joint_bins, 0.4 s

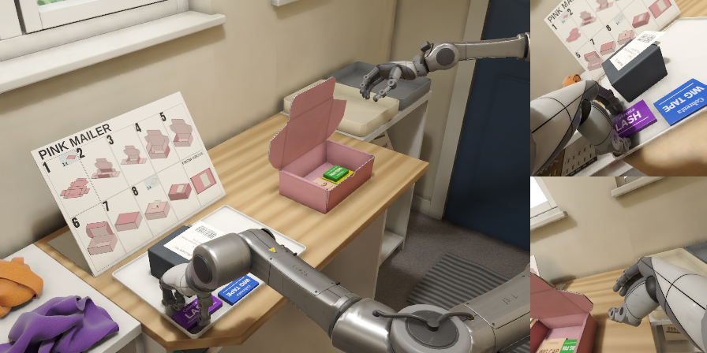R joints 91 85 -92 91 -63 22 -127, 722 -284 987, 27 74 -62, 94 -34 0, 32, tips 15 26 134, 25 75 135, 6 74 136, -11 75 131. L joints 54 82 -52 85 85 -51 11, 709 561 820, 2 0 -100, -99 12 -2, 56, tips 13 -15 134, 26 -87 135, 7 -87 135, -11 -44 71. Torso joints 515. Base. Camera 169 1100 1591, 48 -71 -52, -83 -56 0

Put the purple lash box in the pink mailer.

128 128 128 128 128 128 128 79 128 128 128 128 128 128 128 128 128 128 128 128 128 129 128 129 128 128 128 110 129 124 128 129 132 128 128 133 128 128 128 128 128 128 128 128
